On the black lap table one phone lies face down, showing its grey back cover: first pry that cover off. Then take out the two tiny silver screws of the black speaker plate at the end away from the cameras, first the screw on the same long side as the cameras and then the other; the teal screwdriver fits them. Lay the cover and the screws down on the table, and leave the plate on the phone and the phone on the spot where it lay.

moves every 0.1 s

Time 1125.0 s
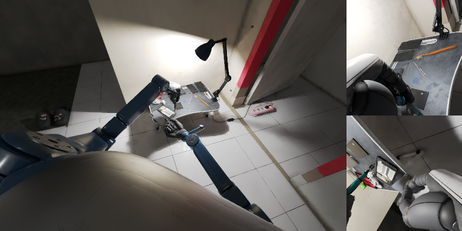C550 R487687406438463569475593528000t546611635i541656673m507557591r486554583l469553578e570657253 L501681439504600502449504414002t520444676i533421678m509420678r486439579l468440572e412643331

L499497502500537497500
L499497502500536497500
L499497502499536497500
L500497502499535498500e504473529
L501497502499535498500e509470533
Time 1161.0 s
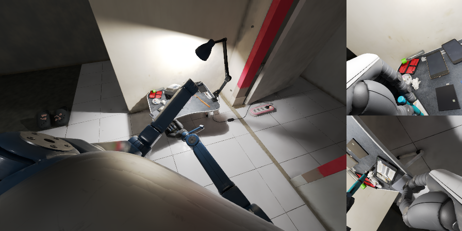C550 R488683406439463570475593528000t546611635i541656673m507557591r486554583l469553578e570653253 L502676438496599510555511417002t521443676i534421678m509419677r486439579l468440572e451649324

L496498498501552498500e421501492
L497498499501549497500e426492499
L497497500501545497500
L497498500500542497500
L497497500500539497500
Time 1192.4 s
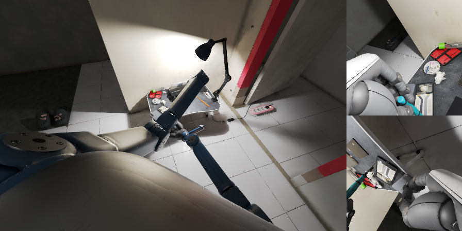C550 R488683406439463570475593528000t546611635i541656673m507557591r486554583l469553578e570653253 L504675439490599506597511480001t521443676i534421678m508420677r486439579l468440572e477634337

hold
L500498501501508500500
L499497502501516500500
L498497502500525500500
L498497504500532500500
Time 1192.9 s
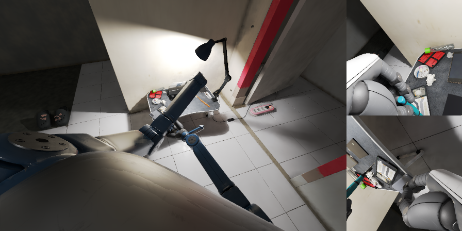C550 R488683406439463569475593528000t546611635i541656673m507557591r486554583l469553578e570653253 L504674440492599508588511454001t521443676i534421678m508420677r486439579l468440572e469639334

L497498504501536500500
L496499504501536499500e447515490
L496499504501536499500e445510492
L496499505501536499500t502488496m501505498e445506493
L496500505501537498500e446502495
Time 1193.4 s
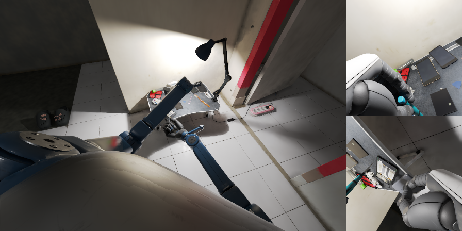C550 R488683406439463570475593528000t546611635i541656673m507557591r486554583l469553578e570653253 L502675444497599511540511409002t521443676i534421678m509420677r486439579l468440572e443645330

L496501505500536498500e446497497
L495502505500533498500e450493499
L496501504501529497500e457490501
L496502503501523497500
L497501503501517497500
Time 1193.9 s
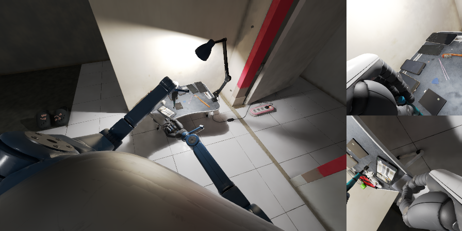C550 R486689405437463568475593528000t546611635i541656673m507557591r486554583l469553578e571659254 L498683446503599510490510401002t521443676i534421678m509420677r486439579l468440572e419647329

L497503502500509498500
L497503502
L495502504
L492502507
L487503512
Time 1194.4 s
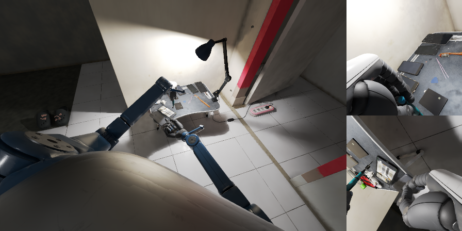C550 R486689405437463568475593528000t546611635i541656673m507557591r486554583l469553578e571659254 L495685448505599509486510402002t521443676i534421678m509420677r486439579l468440572e415645330

L483504516
L482501517
L483499515
L486490512
L490484508
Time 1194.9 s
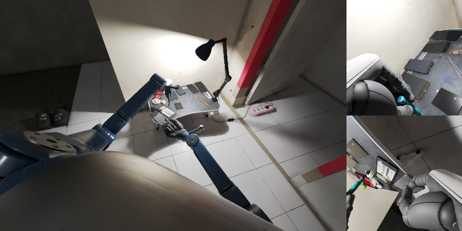C550 R486689405437463568475593528000t546611635i541656673m507557591r486554583l469553578e571659254 L486684456505599509486510401002t521443676i534421678m509419678r486439579l468440572e412642332

L496486504
hold
hold
hold
R518497487 L503491499501507500500
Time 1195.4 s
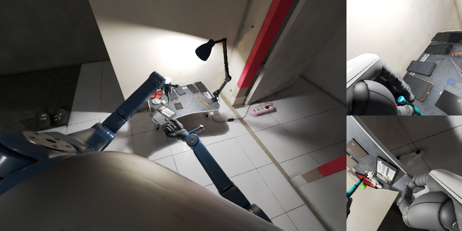C550 R486688405437462568475593528000t546611635i541656673m507557591r486554583l469553578e571659254 L486682457505599509485510402002t521443676i534421678m509419678r486439579l468440572e412641333

R536495475e535506475 L506485499501515500500
R545494470499501499500 L507481499501518500500
R543490471499501499500 L509483499500518500500
R543487472498501498500 L510483499501518500500
R542484473497501498500 L513483497503518501500
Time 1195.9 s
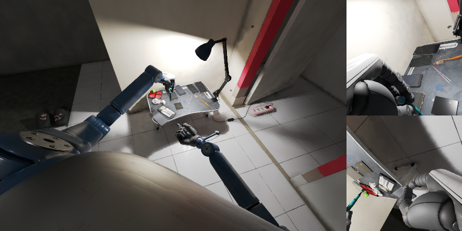C550 R511684390439468573479595524000t546611635i541656673m507557591r486554583l469553578e589659237 L493672457506599509452511413002t521443676i534421678m509419678r486439579l468440572e406633340

R542480474496502497500 L517486493505517503500
R541481474496502497500 L520488491507515505500
R542481474496502497500 L523491488508514507500
R542481474496502496500e528493473 L525494487509512507500
R542480475496503496500e529491475 L526497485511511507500
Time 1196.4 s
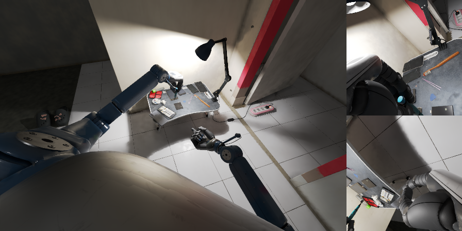C550 R534670377441480578488598515000t546611635i541656673m507557591r486554583l469553578e602654219 L505664453499597523429515431002t521443676i534421678m509419678r486439579l468440572e406625344

R542481475496503496500 L526500484512510508500
R542481475496502497500 L525501484512510509500
R543481475496502497500 L524502484512509509500
R542482475496502496500e516492475 L523503484512509509500
R540483476496502496500e512493477 L522505484512509509500
